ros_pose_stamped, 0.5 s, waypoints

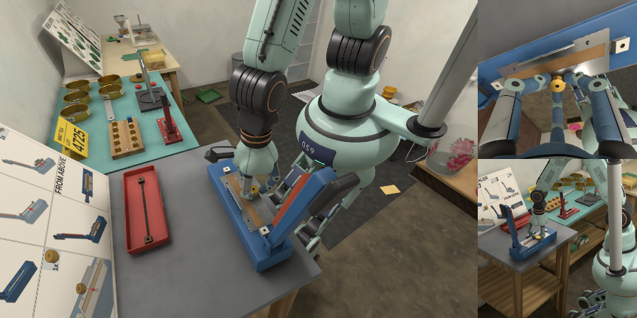R 354 68 76, 0 0 -100, -86 -51 0, 23, tips 0 -20 147, 17 10 147, -17 9 146. Base. Camera 586 342 498, -42 -61 -67, -81 58 -2
pose: {position: {x: 0.3538, y: 0.0677, z: 0.0759}, orientation: {x: 0.868, y: -0.497, z: -0.001, w: 0.001}}
gripper: {position: 0.0234}
thumb: {thumb_x: 0.0000, thumb_y: -0.0200, thumb_z: 0.1466}
index: {index_x: 0.0173, index_y: 0.0099, index_z: 0.1465}
middle: {middle_x: -0.0165, middle_y: 0.0095, middle_z: 0.1462}
base: {forward: 0.0000, left: 0.0000, turn_left: 0.000}

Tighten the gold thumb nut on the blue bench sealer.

pose: {position: {x: 0.3540, y: 0.0678, z: 0.0757}, orientation: {x: 0.868, y: -0.496, z: -0.001, w: 0.001}}
gripper: {position: 0.0420}
thumb: {thumb_x: 0.0000, thumb_y: -0.0288, thumb_z: 0.1466}
index: {index_x: 0.0253, index_y: 0.0149, index_z: 0.1465}
middle: {middle_x: -0.0254, middle_y: 0.0143, middle_z: 0.1460}
base: {forward: 0.0000, left: 0.0001, turn_left: 0.000}
